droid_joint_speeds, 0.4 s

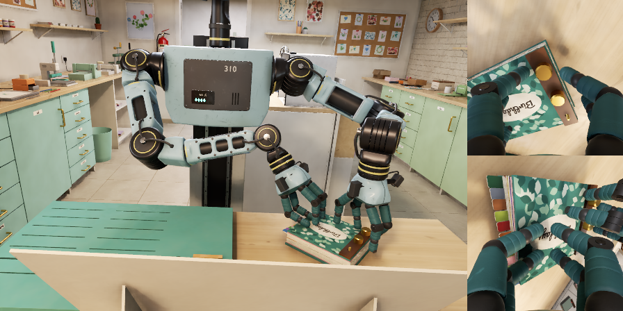R joints 44 -10 -76 87 21 -71 33, 395 248 53, 39 51 -77, 47 61 64, 7, tips 19 -9 129, 19 14 131, -19 14 131, -19 -9 129. L joints 35 63 -37 106 -110 97 53, 444 343 57, 0 -1 -100, 93 38 0, 33, tips 20 24 130, 19 -26 134, -19 -56 131, -19 56 131. Torso joints 684. Base. Camera 1062 40 441, -94 2 -33, 0 100 4

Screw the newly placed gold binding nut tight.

[0.00, 0.00, 0.00, 0.00, 0.00, 0.00, 0.00, 0.89, 0.000, 0.000, 0.000, 0.000, 0.000, 0.000, 0.000, 0.000, 0.000, 0.000, 0.000, 0.000, 0.00, 0.00, 0.00, 0.00, 0.00, 0.00, 0.00, 0.75, -0.003, -0.011, 0.000, 0.000, 0.006, -0.005, 0.000, 0.000, 0.000, 0.000, 0.000, 0.000, 0.000, 0.000, 0.000, 0.000]
